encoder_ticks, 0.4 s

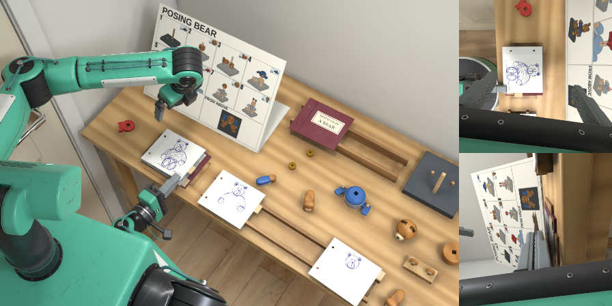R joints 12 -2 -66 74 -80 -79 6, 528 49 30, 97 -26 -2, -3 -6 -100, 1. L joints 78 16 -84 82 68 -105 -50, 641 75 230, 6 29 -95, 92 -39 -6, 110. Torso joints 765. Base. Camera -145 -461 1522, 46 23 -86, 38 -92 -4
2188,2031,1292,2888,1135,1146,2115,1,2939,2231,1092,2981,2820,854,1482,110,765,0,0,2048

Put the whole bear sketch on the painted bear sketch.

2189,2028,1291,2869,1131,1147,2125,0,2939,2231,1092,2981,2820,854,1482,110,765,0,0,2048
